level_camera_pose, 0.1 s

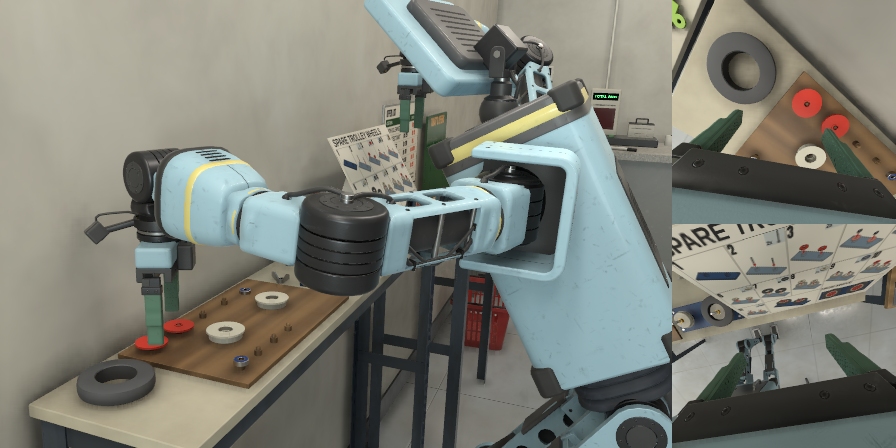R 182 136 1534, 0 100 0, 38 0 93, 110. L -237 359 860, 0 100 0, -7 0 100, 110. Base. Camera 421, 1 24 97, 100 -2 0
R546534633500600500538500593110 L441590465500600500493500600110 B500500500

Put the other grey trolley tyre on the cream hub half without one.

L435591454500600500484500599110
